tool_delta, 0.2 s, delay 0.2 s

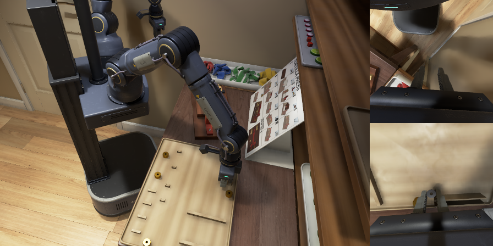R 168 806 532, 0 100 0, 22 0 97, 20. L -124 663 1303, 0 100 0, -40 0 92, 30. Base. Camera 1601, 2 70 71, 100 -3 0

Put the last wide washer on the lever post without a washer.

R518547450500500500480 L500500500500500500500 B500500500
